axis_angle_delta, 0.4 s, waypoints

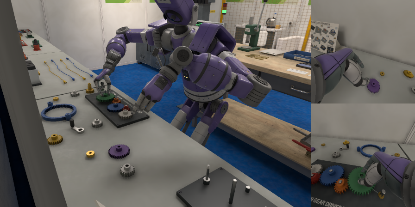R 448 -179 56, 4 53 -85, 100 -8 0, 9, tips 15 30 125, 16 63 126, 7 44 63, -10 43 56. L 538 303 193, 36 -43 -82, -77 -64 0, 22, tips 15 -21 124, 15 -73 125, 7 -43 74, -10 -40 66. Camera 898 915 539, -53 -74 -42, -82 58 1

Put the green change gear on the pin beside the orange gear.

right position: -0.1 0.0 -1.2; gripper: 0.0; thumb: 0.2 1.6 -0.4; index: 0.2 -1.6 -0.5; middle: 0.0 0.0 0.0; ring: 0.0 0.0 0.0
left position: 0.0 0.0 0.0; gripper: 2.3; thumb: 0.0 -0.1 0.0; index: 0.0 0.1 0.0; middle: 0.0 0.0 0.0; ring: 0.0 0.0 -0.1
